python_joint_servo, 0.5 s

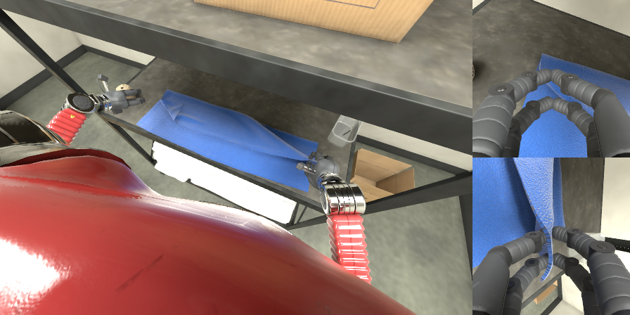R joints -12 13 -25 130 -9 -67 30, 422 -126 979, 74 13 -66, 67 -5 74, 0, tips 17 -5 146, 18 8 147, -18 7 148, -18 -5 147. L joints -30 44 34 91 -92 34 -118, 413 656 994, 86 2 -50, 15 -96 23, 0, tips 19 5 146, 18 -6 147, -18 -3 146, -18 8 143. Torso joints 611. Head 25 63. Camera 70 26 1515, 41 19 -89, 42 -91 0
right.servo_j([-0.204, 0.235, -0.439, 2.271, -0.161, -1.175, 0.525])
right.gripper.move(0.000)
right.move_thumb(0.017, -0.005, 0.146)
right.move_index(0.018, 0.008, 0.147)
right.move_middle(-0.018, 0.007, 0.148)
right.move_ring(-0.018, -0.005, 0.147)
left.servo_j([-0.518, 0.761, 0.602, 1.581, -1.610, 0.594, -2.058])
left.gripper.move(0.000)
left.move_thumb(0.019, 0.005, 0.146)
left.move_index(0.018, -0.006, 0.147)
left.move_middle(-0.018, -0.003, 0.146)
left.move_ring(-0.018, 0.008, 0.143)
torso.move(0.611)
head.move(0.428, 1.100)

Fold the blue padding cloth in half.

right.servo_j([-0.265, 0.270, -0.447, 2.227, -0.129, -1.142, 0.553])
right.move_thumb(0.019, 0.026, 0.125)
right.move_index(0.018, -0.038, 0.112)
right.move_middle(-0.018, -0.039, 0.111)
right.move_ring(-0.018, 0.039, 0.112)
left.servo_j([-0.532, 0.705, 0.586, 1.528, -1.570, 0.597, -2.252])
left.move_thumb(0.019, 0.004, 0.145)
left.move_index(0.018, -0.002, 0.145)
left.move_middle(-0.018, -0.002, 0.145)
left.move_ring(-0.018, 0.012, 0.145)
head.move(0.429, 1.100)
